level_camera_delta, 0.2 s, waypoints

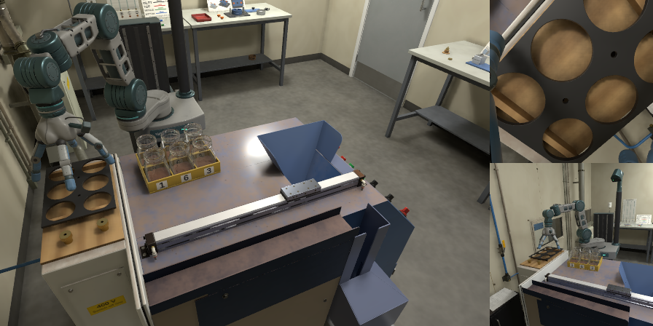R -464 550 677, 5 99 -11, -91 0 -40, 160, tips 0 -93 158, 124 0 138, 0 93 158, -124 0 138. Base. Camera 696, 1 62 79, 100 -1 0

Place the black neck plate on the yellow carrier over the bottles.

R499524498500500500500t500500500i500500500m500500500r500500500 B500500500
